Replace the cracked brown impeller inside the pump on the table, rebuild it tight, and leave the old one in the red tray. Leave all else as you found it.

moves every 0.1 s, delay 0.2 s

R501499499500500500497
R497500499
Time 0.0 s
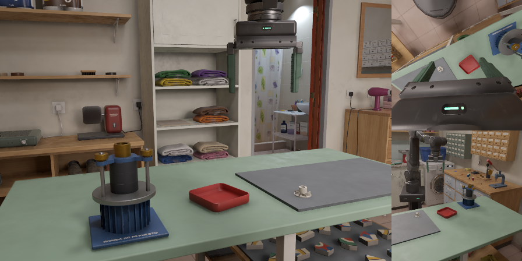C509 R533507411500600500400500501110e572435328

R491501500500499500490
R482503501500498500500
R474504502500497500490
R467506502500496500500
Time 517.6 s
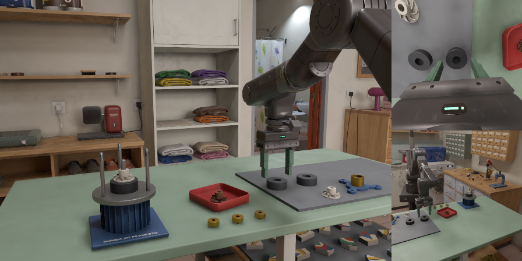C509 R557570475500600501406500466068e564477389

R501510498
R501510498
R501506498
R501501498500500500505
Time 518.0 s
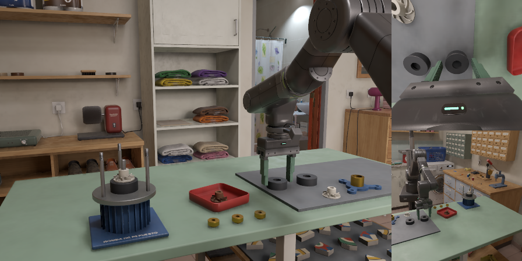C509 R558575475500600500406500466071e564478390

R500499499
hold
hold
hold
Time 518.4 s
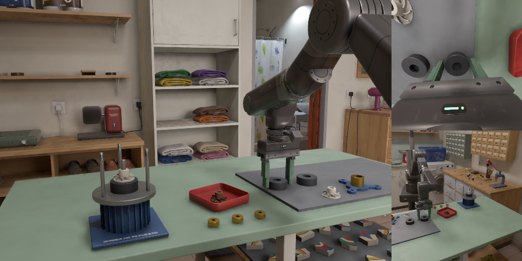C509 R557576475500600500406500466066e564478390

hold
R501499499500500500495
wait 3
R500499499500500500495
hold
R501499499500500500495
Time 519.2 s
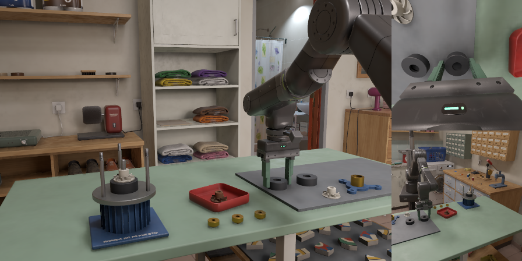C509 R558576474500600500406500466061e564478390

hold
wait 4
R500492499
R501484499
R501475499
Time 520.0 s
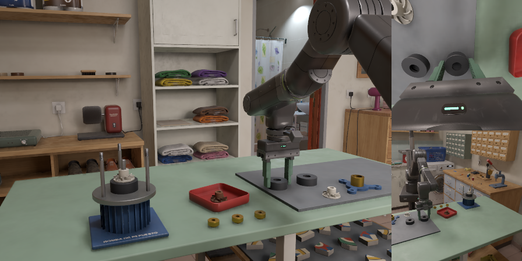C509 R558576474500600500406500466057e564478390

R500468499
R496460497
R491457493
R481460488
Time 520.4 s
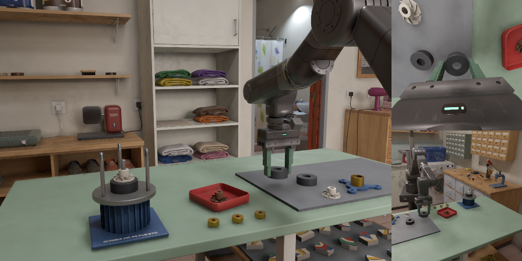C509 R558566474500600500406500466057e565474387

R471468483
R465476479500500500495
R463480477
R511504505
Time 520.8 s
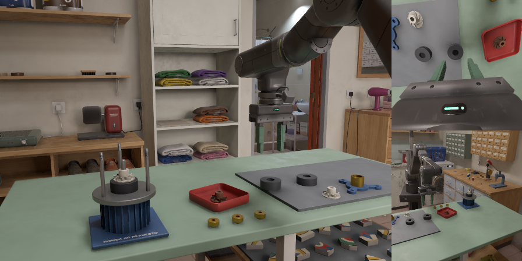C509 R547548469500600500406500466053e561466378

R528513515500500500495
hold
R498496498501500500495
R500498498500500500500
